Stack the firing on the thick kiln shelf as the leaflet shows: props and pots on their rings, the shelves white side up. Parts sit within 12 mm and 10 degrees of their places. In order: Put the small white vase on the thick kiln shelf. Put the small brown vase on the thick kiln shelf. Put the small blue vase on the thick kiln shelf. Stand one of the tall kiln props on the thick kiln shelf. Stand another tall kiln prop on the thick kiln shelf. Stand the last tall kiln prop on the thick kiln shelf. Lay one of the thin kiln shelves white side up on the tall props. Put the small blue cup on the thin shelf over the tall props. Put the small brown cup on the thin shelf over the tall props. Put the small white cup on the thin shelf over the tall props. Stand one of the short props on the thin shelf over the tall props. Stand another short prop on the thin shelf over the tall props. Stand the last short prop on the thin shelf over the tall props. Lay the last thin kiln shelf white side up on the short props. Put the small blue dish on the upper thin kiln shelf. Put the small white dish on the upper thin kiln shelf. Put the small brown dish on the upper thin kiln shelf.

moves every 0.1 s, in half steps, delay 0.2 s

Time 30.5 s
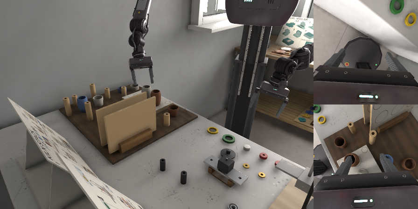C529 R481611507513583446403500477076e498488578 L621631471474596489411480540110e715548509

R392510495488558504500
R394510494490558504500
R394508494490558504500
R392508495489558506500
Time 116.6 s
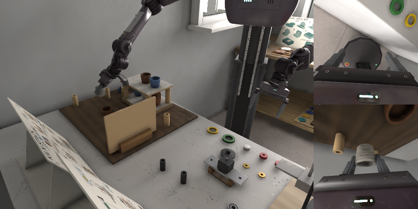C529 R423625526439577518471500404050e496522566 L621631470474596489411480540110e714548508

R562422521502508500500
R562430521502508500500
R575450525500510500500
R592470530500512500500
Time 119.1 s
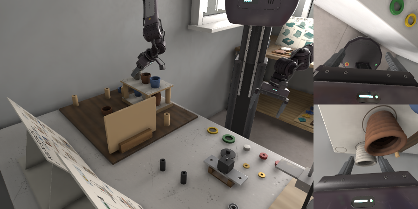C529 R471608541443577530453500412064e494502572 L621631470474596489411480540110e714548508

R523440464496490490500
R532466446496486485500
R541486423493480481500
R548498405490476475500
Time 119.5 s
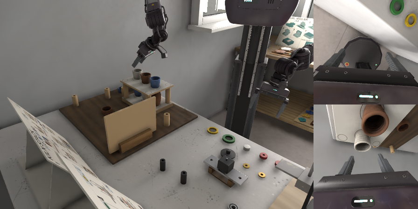C529 R474594536445580526457500410057e495491572 L621631470474596489411480540110e714548508

R556504402492476473500
R556506408492476475500
R544506430495480481500e494540475
R531504453498488486500e490516473
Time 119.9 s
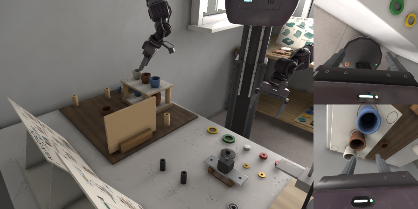C529 R484593517458590512473501404053e494500571 L621631470474596489411480540110e714548508

R526502458496490488500e492508475
R522500462498490490500e492510477
R525502464498490488500e494510477
R531510451498488486500e493520469
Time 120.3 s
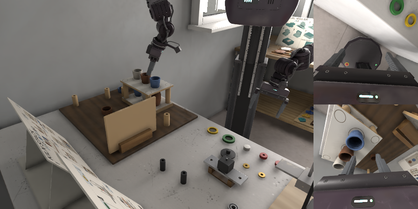C529 R491594504468595505485500401053e492507566 L621631470474596489411480540110e714548508

R541522437499484482500e491530457
R542542435499482480500e496534448
R539564439499484482500
R538578443499484482500
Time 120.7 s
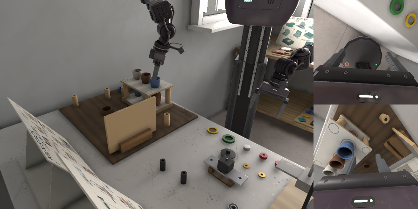C529 R498597492479598501495500400053e491511558 L621631470474596489411480540110e714548508

R536584448500484484500
R533576454500486486500
R528566461500488488500
R522550470499492492500
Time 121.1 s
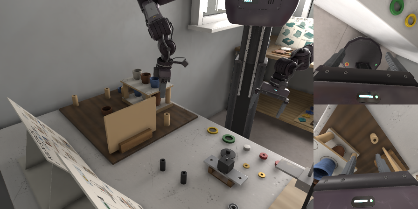C529 R506614479492600500507500400053e492522546 L621631470474596489411480540110e714548508

R516532483499496494500
R509516495
hold
hold
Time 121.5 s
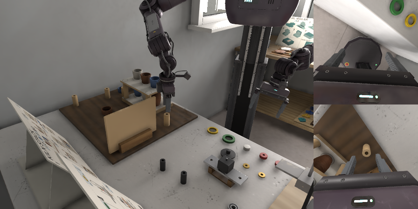C529 R511626472500600500514500401053e495529539 L621631470474596489411480540110e714548508

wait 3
R502498500
R500498500
hold
R500500500
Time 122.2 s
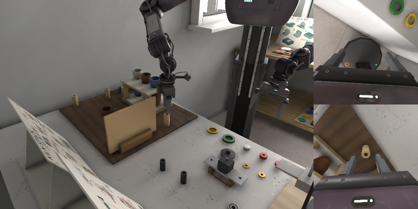C529 R511627472500600500514500401053e495530539 L621631470474596489411480540110e714548508

R502500500
hold
R502504502
R500522502
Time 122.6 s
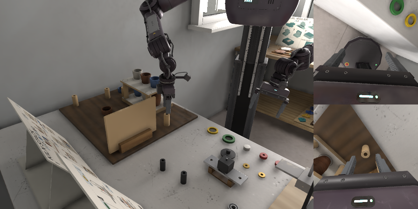C529 R511627471500600500514500401053e495530539 L621631470474596489411480540110e714548508

R500542500
R500554500
R502556500
R502542502
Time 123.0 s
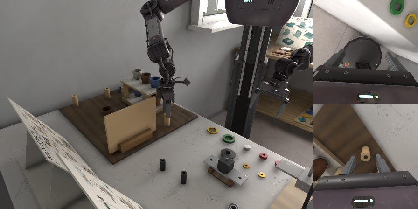C529 R511634471500600500514500401053e496532538 L621631470474596489411480540110e714548508

R500524502
hold
R502500502500498500500
hold
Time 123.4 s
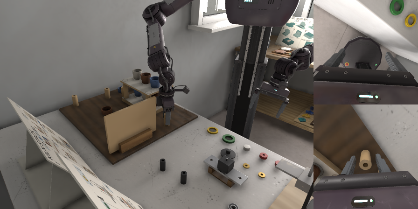C529 R510642472500600500514500401053e499536536 L621631470474596489411480540110e714548508

R502498500500500500469
hold
hold
hold
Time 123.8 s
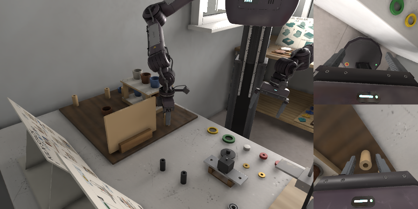C529 R510642471500600500515500401053e499536536 L621631470474596489411480540110e714548508

hold
hold
R502494502
R502476502500500500493
R500462500500500500504
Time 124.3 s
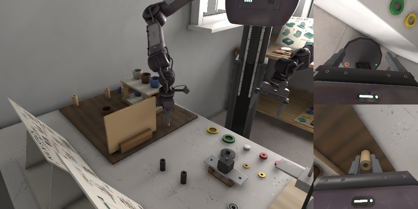C529 R510642471500600500515500401027e499536536 L621631470474596489411480540110e714548508

R500460502
R503468504
R502482502
hold
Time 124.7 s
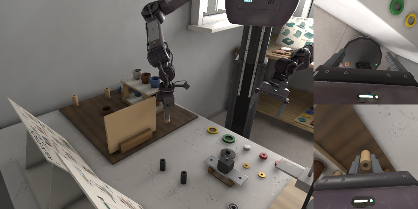C529 R510636472500600500515500401027e497533537 L621631470474596489411480540110e714548508

hold
hold
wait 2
R502482514
R503464530
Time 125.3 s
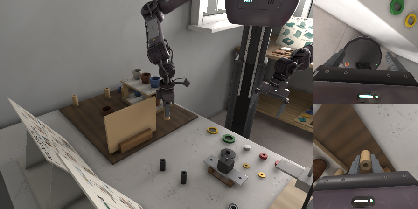C529 R510634472501600500515500401027e497532538 L621631470474596489411480540110e714548508

R503446548500498500500
R504430562500496500500
R505424568
R507424570500498500500
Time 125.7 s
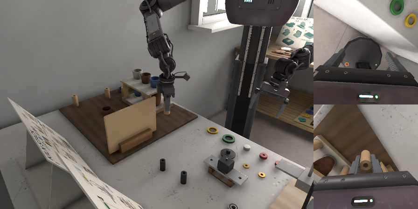C529 R511627478500600500515500401027e494528544 L621632470474596489411480540110e714548508

R507424574502496500500
R509428573
R510446577502496500500
R508466580500496500500
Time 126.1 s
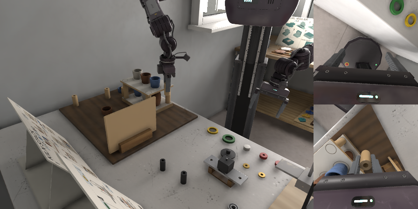C529 R512609493500600500518500402027e492514559 L621631470474596489411480540110e714548508

R507492574500496498500
R504512566
R503530546
R501538522
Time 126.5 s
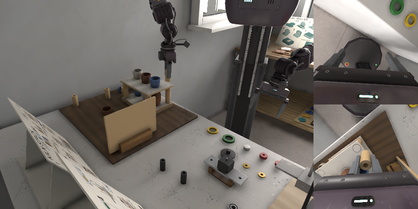C529 R514602510500600500521500402027e494498573 L621631470474596489411480540110e714548508

R503532508
R504520501
R502508500
R504502499500498502515
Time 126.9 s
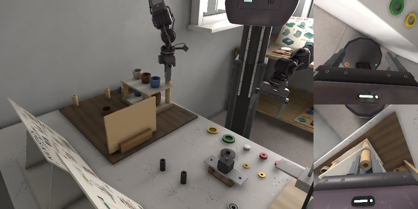C529 R514609517501600500521500402027e495496574 L621631470474596489411480540110e714548508

R504502501500498500512
hold
hold
hold
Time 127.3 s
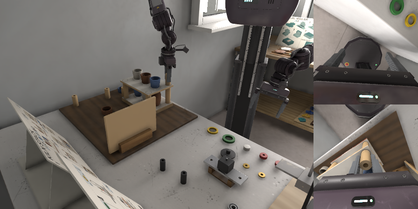C529 R514610516500600500522500402027e495497574 L621631470474596489411480540110e714548508

hold
hold
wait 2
R502478500500500502514
R502454500
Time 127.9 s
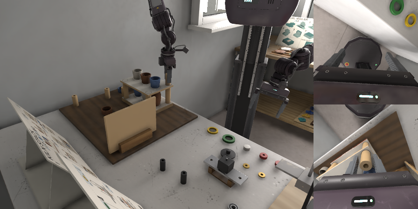C529 R514611517501600500522500402039e495497574 L621631470474596489411480540110e714548508

R498430502
R493418505
R477432510498502502500e523456531
R456456515e525464532
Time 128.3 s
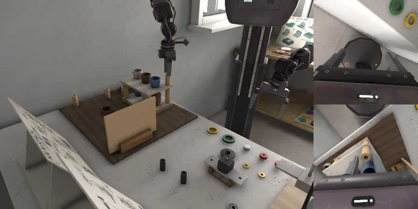C529 R513599517500600500522500402039e497492577 L621631470474596489411480540110e714548508

R428482521498502502500
R409500528499502504500
R400506532499502506500
R398506532499502506500
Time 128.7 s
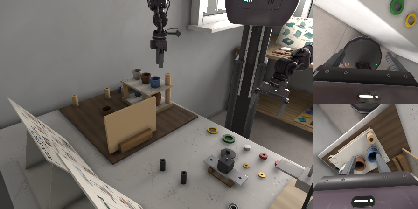C529 R501592521498600499520500402053e502483583 L621631470473596489411480540110e714548508

R397508530499502506500
R399512528499502506500
R403518527499502506500
R409524528499502508500
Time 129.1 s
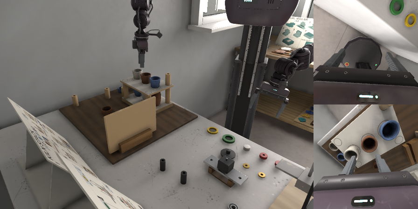C529 R477594528494600499519500402053e504479585 L621631470474596489411480540110e714548508

R413538526499504508500
R417554525499504506500
R421562525499502506500
R423564524
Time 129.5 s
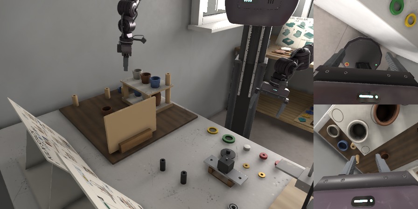C529 R456602534489599498517500401053e501483582 L621631470474596489411480540110e714548508

R423566524499502506500
R427566524499502506500
R436556520499502506500
R448544516
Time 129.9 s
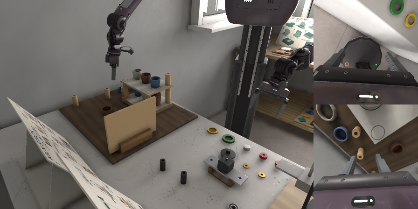C529 R438617540486599498515500401053e495496575 L621631470474596489411480540110e714548508

R466530513
R481518507501500504500
R492506503
R500500502
